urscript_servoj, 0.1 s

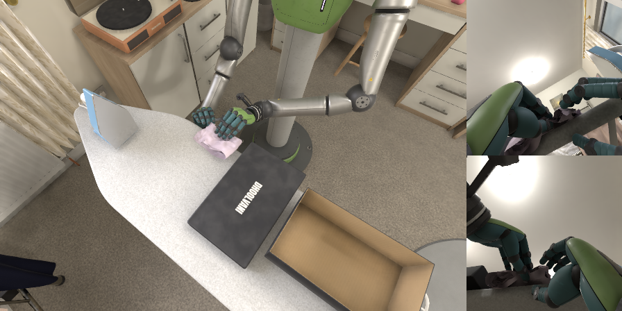R joints 22 -1 6 31 149 -106 -143, 527 -109 873, 60 71 36, -29 -23 93, 38, tips 15 20 124, 21 73 125, 4 73 125, -13 74 122, -28 75 109. L joints 28 15 -78 82 -94 -63 122, 545 -66 899, 93 -27 -24, -23 5 -97, 0, tips 14 -38 126, 20 -51 126, 3 -49 126, -12 -47 122, -28 -49 109. Camera 900 217 1588, -39 -25 -89, -51 86 -2
servoj([0.3850, -0.0126, 0.0980, 0.5358, 2.5958, -1.8585, -2.4982]) # right
rq_move(155) # right
set_thumb([0.015, 0.020, 0.124]) # right
set_index([0.021, 0.073, 0.125]) # right
set_middle([0.004, 0.073, 0.125]) # right
set_ring([-0.013, 0.074, 0.122]) # right
set_little([-0.028, 0.075, 0.109]) # right
servoj([0.4885, 0.2580, -1.3564, 1.4292, -1.6419, -1.1054, 2.1275]) # left
rq_move(255) # left
set_thumb([0.014, -0.038, 0.126]) # left
set_index([0.020, -0.051, 0.126]) # left
set_middle([0.003, -0.049, 0.126]) # left
set_ring([-0.012, -0.047, 0.122]) # left
set_little([-0.028, -0.049, 0.109]) # left

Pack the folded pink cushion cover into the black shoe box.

servoj([0.3515, -0.0033, 0.1070, 0.5901, 2.6007, -1.8469, -2.4725]) # right
set_ring([-0.013, 0.073, 0.122]) # right
set_thumb([0.017, -0.058, 0.119]) # left
set_index([0.020, -0.039, 0.122]) # left
set_middle([0.004, -0.043, 0.124]) # left
set_ring([-0.012, -0.048, 0.122]) # left
